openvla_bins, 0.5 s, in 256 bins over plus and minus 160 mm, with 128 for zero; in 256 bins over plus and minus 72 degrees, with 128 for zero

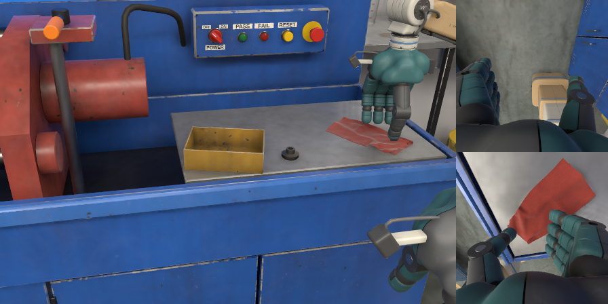R 386 -72 1097, -1 90 43, 6 -43 90, 67, tips 0 -48 180, 43 45 183, 14 45 183, -14 45 183, -43 45 183. L 241 201 500, -1 89 46, -20 -45 87, 156, tips 0 97 180, 43 -93 183, 14 -93 183, -14 -93 183, -43 -93 183. Camera 495, 1 -89 -46

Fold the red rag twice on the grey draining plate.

122 129 127 129 119 123 96 128 132 128 128 124 128 128 124 128 128 124 128 128 124 128 128 128 128 128 128 128 255 128 128 128 128 128 128 128 128 128 128 128 128 128 128 128
